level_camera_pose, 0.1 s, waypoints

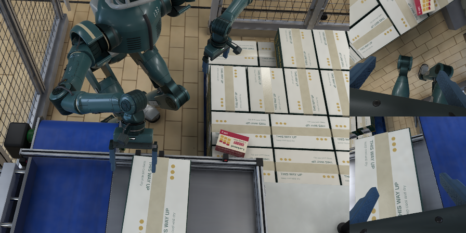R -96 1136 527, -2 82 -58, -100 1 3, 110. L 201 1335 1099, 0 100 0, -73 0 -68, 110. Camera 2164, 2 85 53, 100 -2 0
R476784382498582442400501503110 L550834525500600500427500432110

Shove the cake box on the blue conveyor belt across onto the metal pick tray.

R476784382498582442400500504110
